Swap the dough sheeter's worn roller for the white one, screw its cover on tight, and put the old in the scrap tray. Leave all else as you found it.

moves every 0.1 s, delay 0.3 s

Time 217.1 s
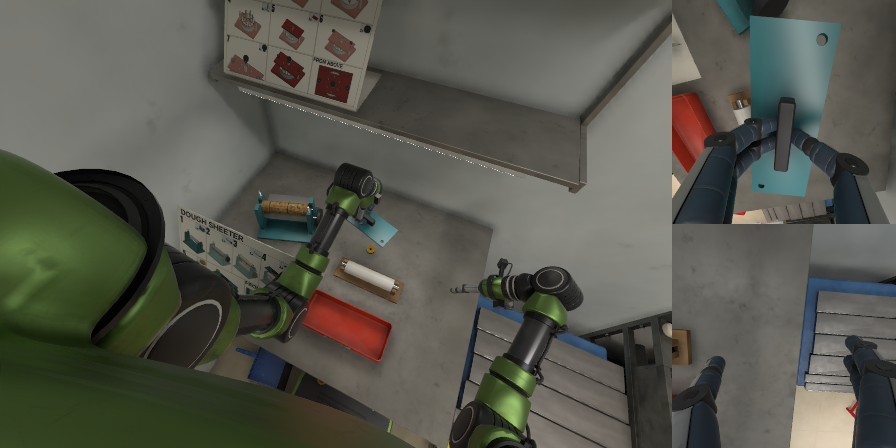C557 R612699314508598516596497472126t500425646i512574647m488574647e571653232 L531683373500600501571499570010t500514644i512487646m488487646e475650290 E526557

L535519487500507499500
L534519487500507499500
L534519487500507500500
L534519487501507499500
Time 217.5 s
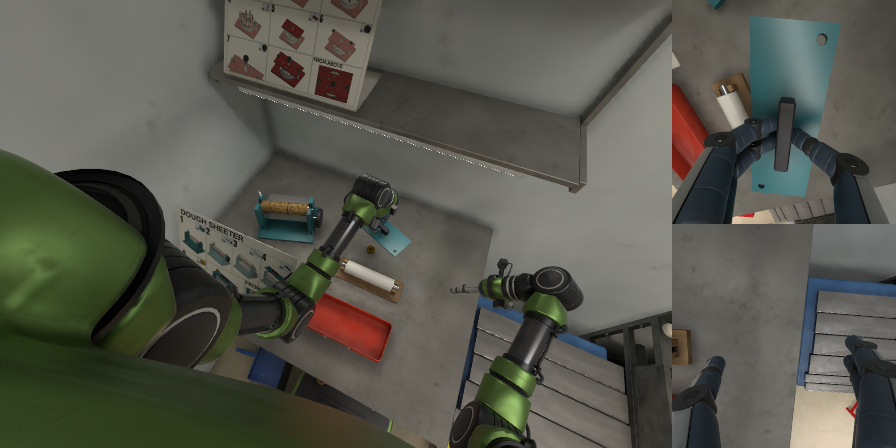C557 R612699314507598516596497472126t500425646i512574647m488574647e571653232 L543690369500600500577500564010t500514644i512487646m488487646e478650290 E526557

L534519487501507499500
L534519487500507499500
L534518487500507500500
L534518488500507500500
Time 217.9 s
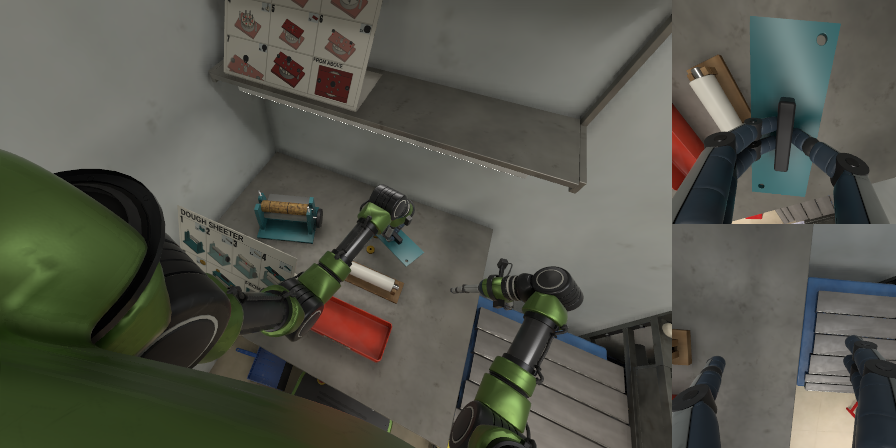C557 R612699314507598516596497472126t500425646i512574647m488574647e571653232 L553696365500600501581499558010t500514644i512487646m488487646e481649291 E526557

L532520488500506500500
L528522490500505499500
L521526492500504499500
L513531494
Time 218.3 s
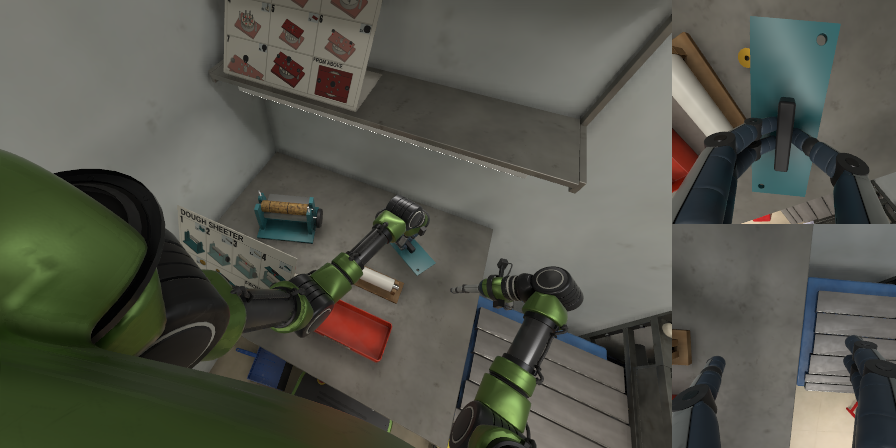C557 R612699314507598516596497472126t500425646i512574647m488574647e571653232 L566704361500600500586500550010t500514644i512487646m488487646e489646293 E526557

L506534496
L502531497
L500525498
L499514499
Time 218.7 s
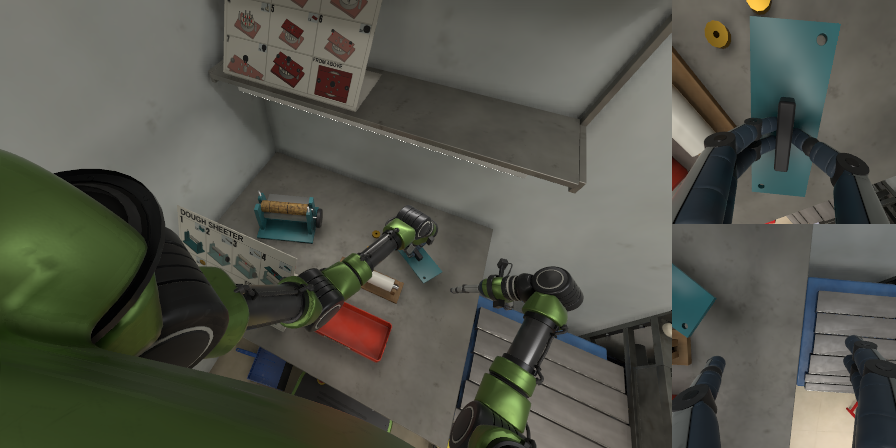C557 R612699314507598516596497472126t500425646i512574647m488574647e570653232 L572715359500600500588500547010t500514644i512487646m488487646e493644295 E526557

hold
L499500500501501500500
hold
L499498499
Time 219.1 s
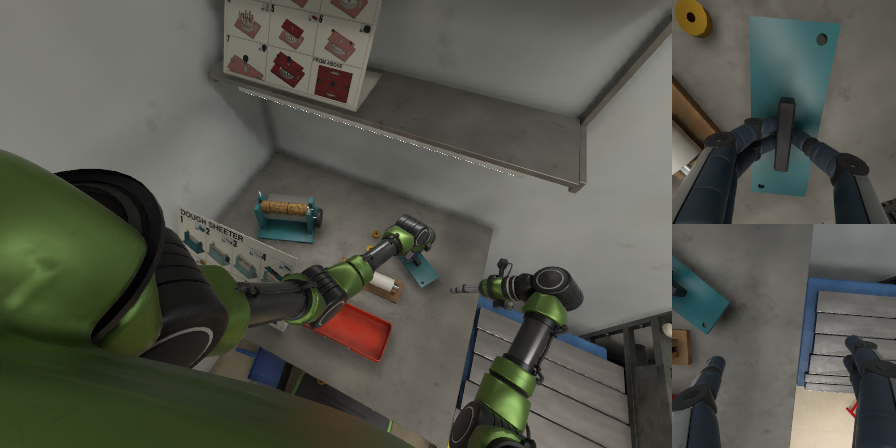C557 R612699314507598516596497472126t500425646i512574647m488574647e571653232 L573722358501600500588499547010t500514644i512487646m488487646e494643296 E526557

hold
L499500499
L499503500
L499505500
L499506500
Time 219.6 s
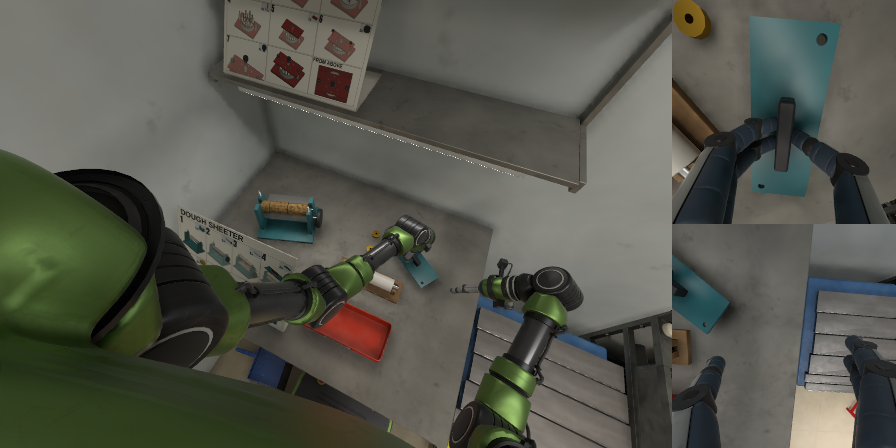C557 R612699314507598516596497472126t500425646i512574647m488574647e571653232 L573722359500600501588499547010t500514644i512487646m488487646e494643296 E526557

L499506499
L499506499
L499504499t500478490i500522489
hold
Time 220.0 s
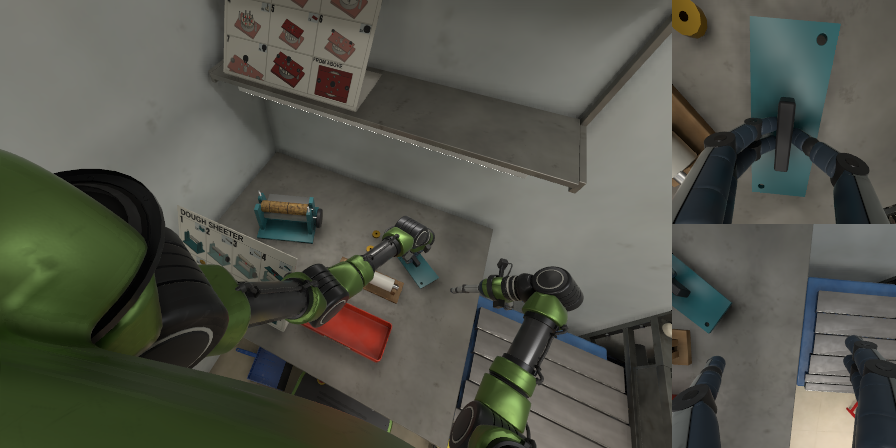C557 R612699314507598516596497472126t500425646i512574647m488574647e571653232 L573724359500600501589499547010t500514644i512487646m488487646e495642297 E526557

L499499499
hold
hold
hold
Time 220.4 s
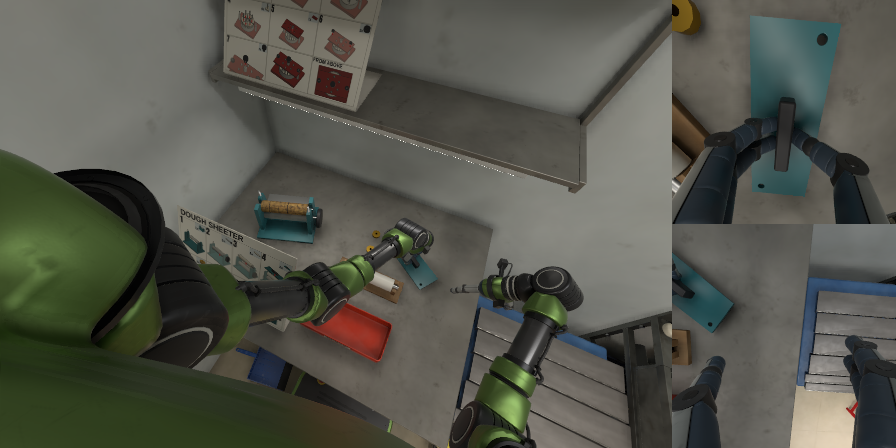C557 R612699314507598516596497472126t500425646i512574647m488574647e571653232 L573726359500600501588499547010t500514645i512487646m488487646e496642297 E526557

hold
hold
L498498500
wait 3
L499500499
L499503499
L499504499
L499503499
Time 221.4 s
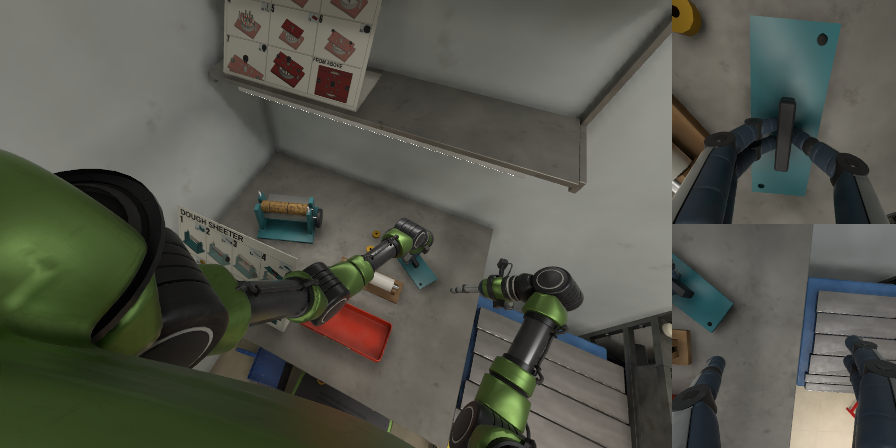C557 R612699314507598516596497472126t500425646i512574647m488574647e571653232 L573726359500600501588499547010t500514645i512487646m488487646e496642297 E526557

L499502499
L499501499
hold
hold
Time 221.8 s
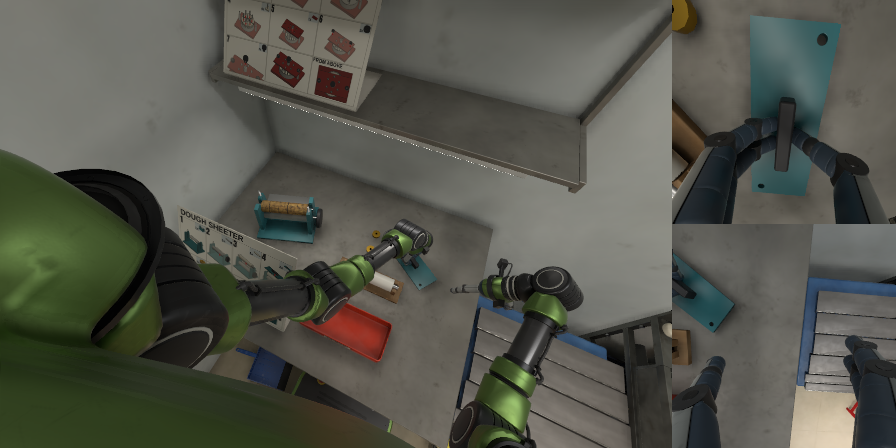C557 R612699314507598516596497472126t500425646i512574647m488574647e571653232 L572727359500600501588499547010t500514645i512487646m488487646e496642298 E526557

hold
L499499499
L499501499t500483493i500516492m500516492
Lt500494498i500506498m500506498
Lt500501500i500499500m500499500
Lt500502500i500498500m500498500
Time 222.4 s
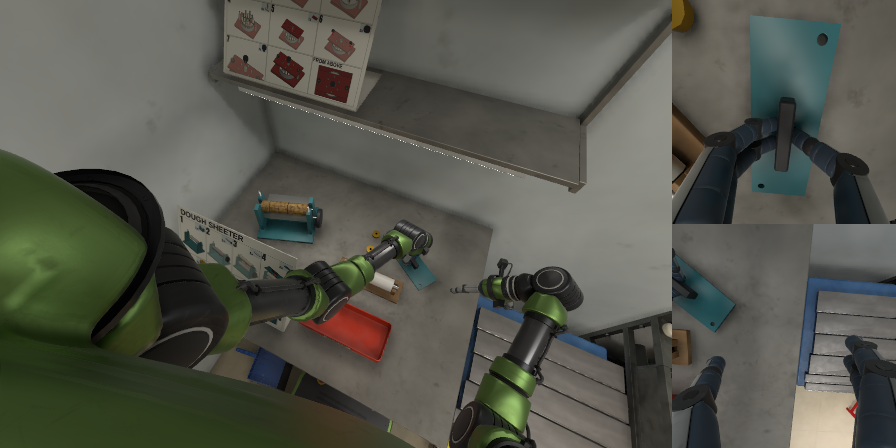C557 R612699314507598516596497472126t500425646i512574647m488574647e571653232 L573728359500600501588499547010t500514645i512487646m488487646e496641298 E526557

Lt500503500i500497500m500497500
Lt500503500i500496500m500496500
Lt500511500i500489500m500490500
Lt500509500
Li500493500m500493500
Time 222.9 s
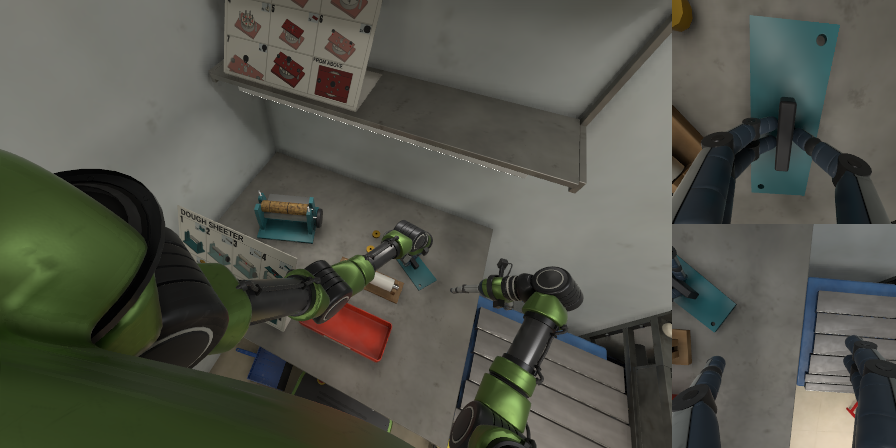C557 R612699314507598516596497472126t500425646i512574647m488574647e571653232 L573729359500600501588499547016t500518645i512484647m488484646e497641298 E526557

hold
hold
hold
L499498500
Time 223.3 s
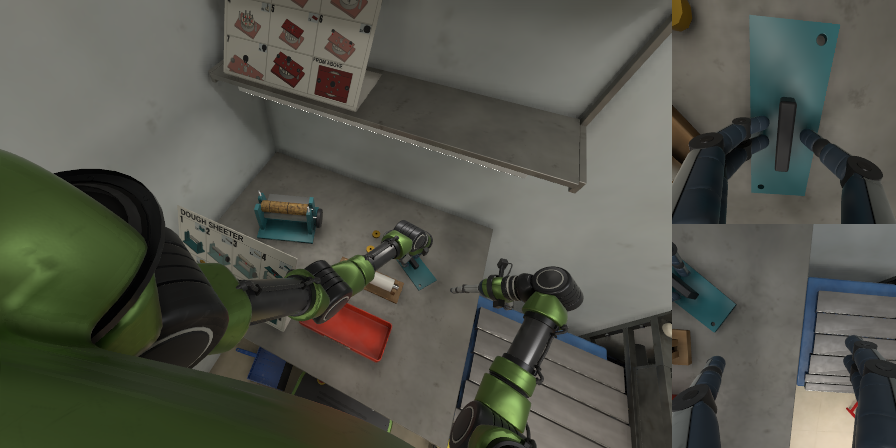C557 R612699314507598516596497472126t500425646i512574647m488574647e571653232 L573729359500600501588499547035t500527645i512474647m488475646e497641298 E526557

R499494499e501495501 L499494500e501494502
R499487499e501487501 L499487500e501486502
R499480499e501481501 L499481499e502479502
R499480499e501480501 L499480499e502479502
R499487499e501486501 L499486499e502485502
L499493499
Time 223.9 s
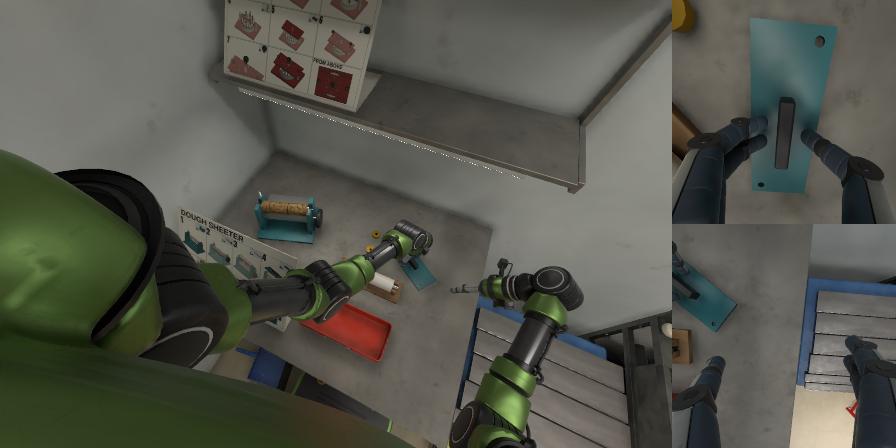C557 R612699314507598516596497472126t500425646i512574647m488574647e571653232 L573728359500600501588499547036t500527645i512474647m488475646e496641298 E526557

R499498500
hold
hold
hold
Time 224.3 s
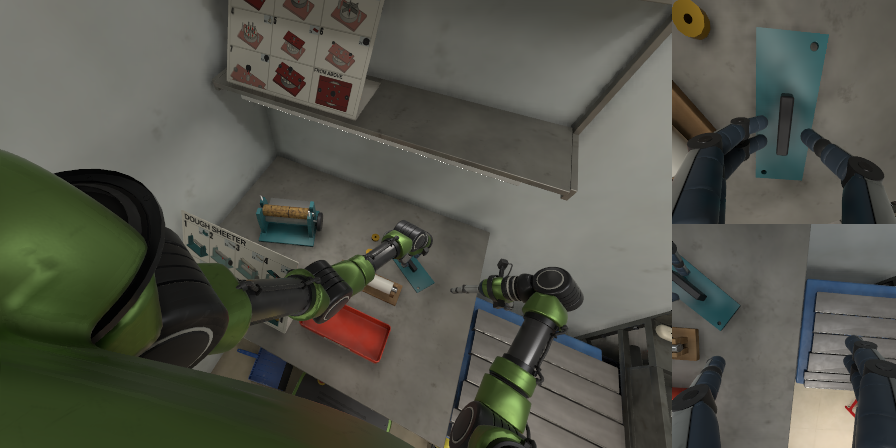C557 R612700314507598516596497472126t500425646i512574647m488574647e571653233 L573729359500600501588499547036t500527645i512474647m488475646e497641298 E526557

hold
L496494500500503499500i500499500m500499500
L493489501501508499500t500502500i500498500m500498500
L488482502503514499500
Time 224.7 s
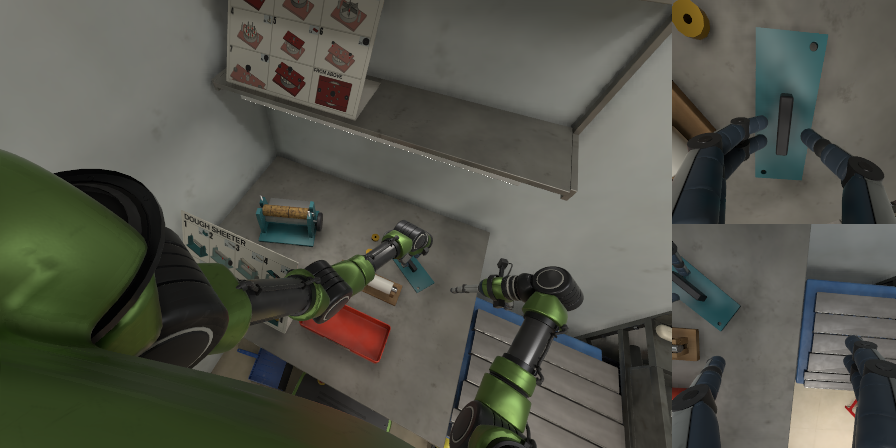C557 R612699314507598516596497472126t500425646i512574647m488574647e571653232 L573729359500600501588499547036t500527645i512474647m488475646e497641298 E526557

L485476503504518499500t500502500i500498500m500497500
L481474503505521500500
L479473504505522500500t500502500i500498500m500498500
L475475506505522500500
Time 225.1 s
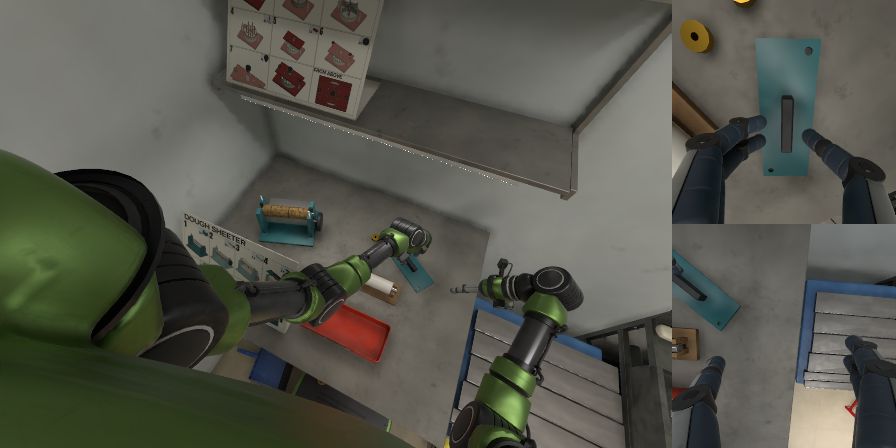C557 R612699314507598516596497472126t500425646i512574647m488574647e571653232 L570724360502600504594497535039t500529645i512472647m488472646e492644296 E526557

L472477507506521501500t500502500i500498500m500498500
L468479508506521501500
L466481508507521501500t500502500i500498500m500498500
L463482509507521502500
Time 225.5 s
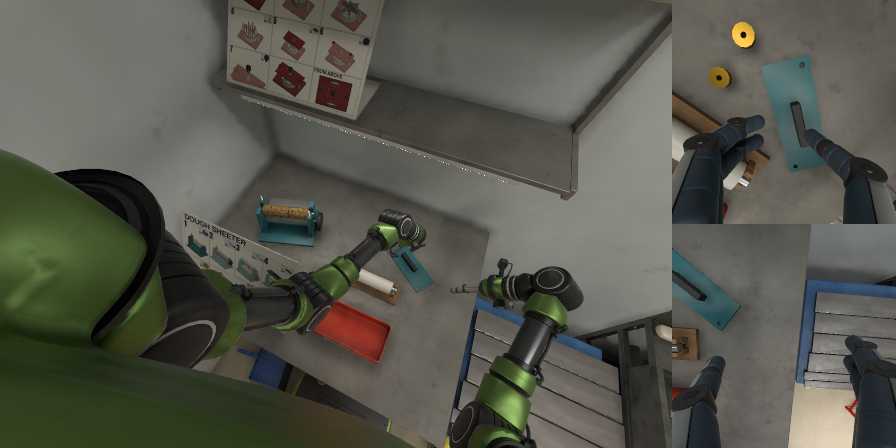C557 R612699314507598516596497472126t500425646i512574647m488574647e571653233 L562715362503600509599496509043t500531645i512471647m488470646e485647293 E526557

L462482509508521502500t500502500i500498500m500498500
L460482510508521502500
L460483510508521502500t500502500i500498500m500498500
L459483511507521502500
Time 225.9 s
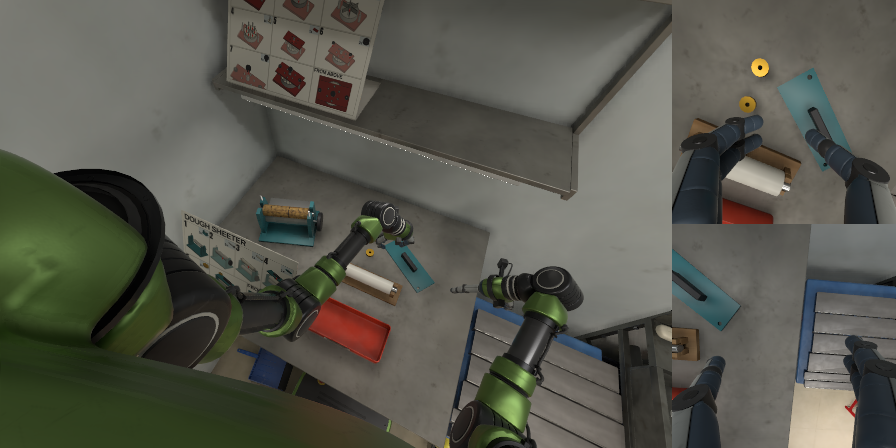C557 R612699314507598516596497472126t500425646i512574647m488574647e571653232 L550709365505598517599498484047t500533645i512469647m488469646e479650290 E526557

L460484511508521503500t500502500i500498500m500498500
L460483511508521503500
L460483511508521503500t500502500i500498500m500498500
L459483511508520503500
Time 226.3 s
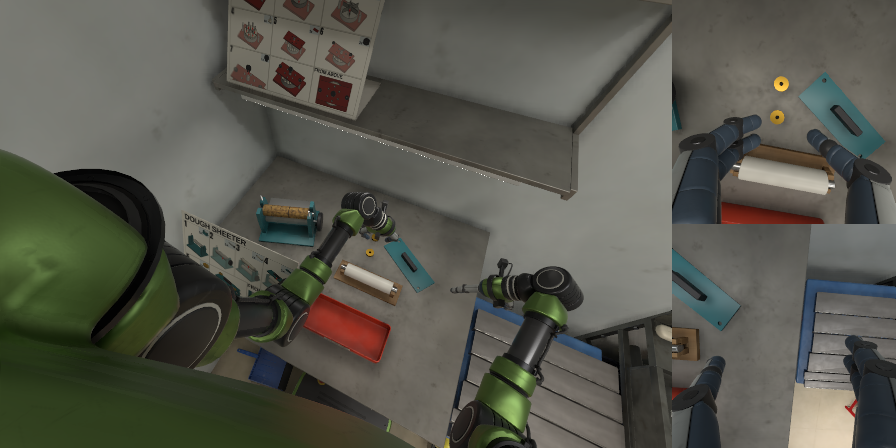C557 R612699314507598516596497472126t500425646i512574647m488574647e571653233 L539704369508597524593501463050t500534645i512467647m488467646e474651289 E526557

L459484510508520503500t500502500i500498500m500498500
L459486511508520504500
L460486511508519506500i500498500
L460488512508518507500
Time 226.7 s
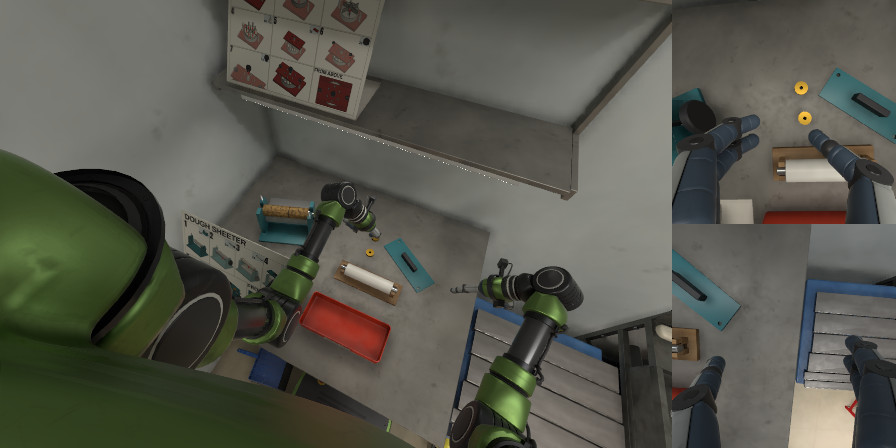C557 R612699314507598516596497472126t500425646i512574647m488574647e571653233 L523698374513594532579510440054t500536645i512465647m488465646e469652287 E526557

L460488512508518509500t500501500m500499500
L460489512508517510500
L460490512508516512500t500501500i500499500m500498500
L460491512509515513500
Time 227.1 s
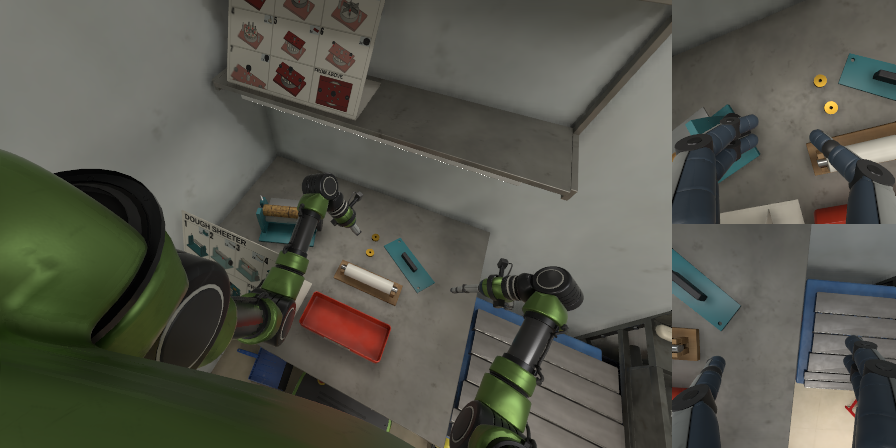C557 R612699314507598516596497472126t500425646i512574647m488574647e571653233 L510693379514591538563521425056t500537645i512464647m488464646e467652288 E526557

L460492512509515514500t500501500i500498500
L460493512509514514500
L461494512509514514500t500502500m500499500
L460494513509514514500
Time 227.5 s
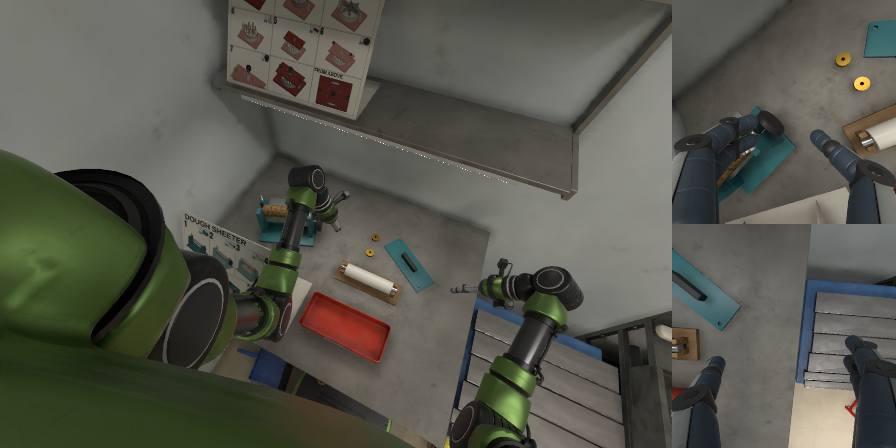C557 R612699314507598516596497472126t500425646i512574647m488574647e571653232 L498690383510589544546535418057t500538645i512463647m488463646e466652289 E526557

L461496513509514514500i500499500m500499500
L460498515507513513500
L461501515506513511500
L462505517503513509500
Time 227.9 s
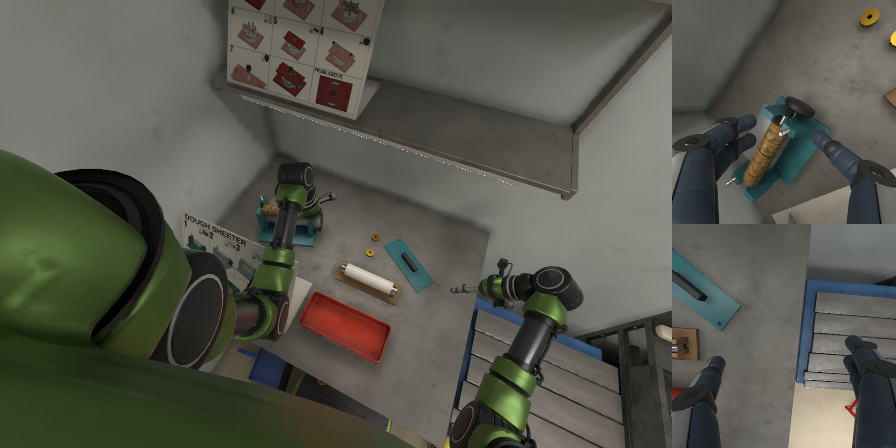C557 R612699314507598516596497472126t500425646i512574647m488574647e571653233 L485688388505585552525549417060t500539645i512462647m488462646e464652289 E526557

L463510517501512507500
L463514519499512506500
L464518519497511504500
L469517517496509503500
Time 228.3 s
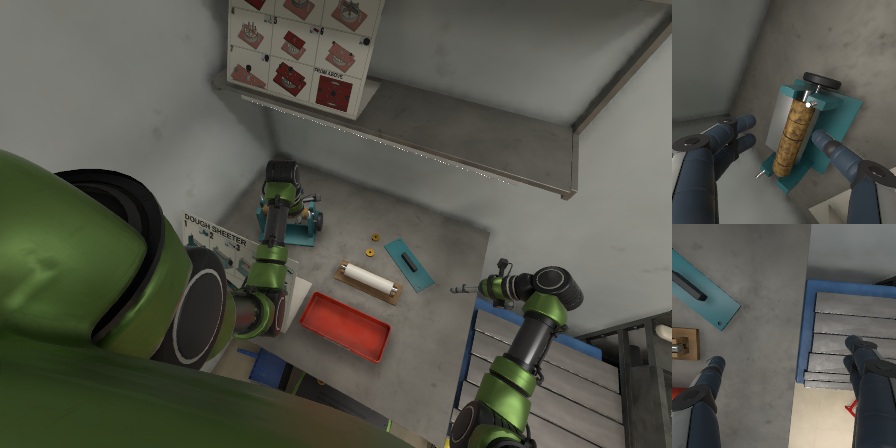C557 R612699314507598516596497472126t500425646i512574647m488574647e571653233 L472689394503582557505557418061t500540645i512462647m488462646e463652291 E526557

L476514513496506502500
L486508507
L493503502499502501500
L498500499
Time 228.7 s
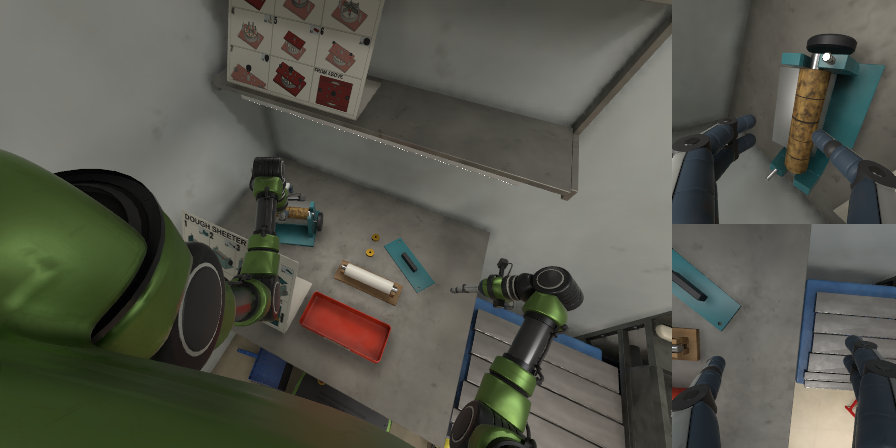C557 R612699314508598516596497472126t500425646i512574647m488574647e571653232 L460696401507585553492553416061t500540645i512462647m488462646e460649299 E526557

hold
hold
hold
hold
